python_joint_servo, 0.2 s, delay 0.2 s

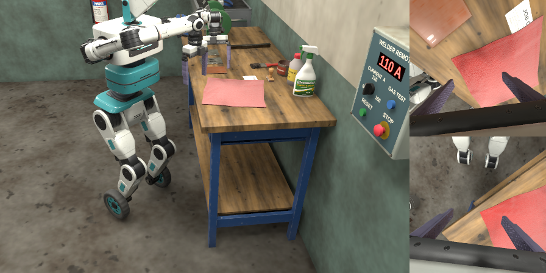R joints 114 3 -94 77 -66 93 -107, 438 45 1046, 0 0 -100, 0 100 0, 128. L joints 96 89 -78 129 101 -84 -30, 370 315 996, 25 -22 -94, 93 32 17, 128. Torso joints 335. Camera 1448 -1193 1763, -51 66 -55, 79 61 1
right.servo_j([1.982, 0.050, -1.642, 1.337, -1.160, 1.620, -1.859])
right.gripper.move(0.128)
left.servo_j([1.673, 1.548, -1.363, 2.258, 1.765, -1.470, -0.528])
left.gripper.move(0.128)
torso.move(0.335)

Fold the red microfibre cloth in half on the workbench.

right.servo_j([1.983, 0.050, -1.652, 1.341, -1.157, 1.609, -1.860])
left.servo_j([1.918, 1.438, -1.610, 2.244, 1.798, -1.670, -0.265])
torso.move(0.338)
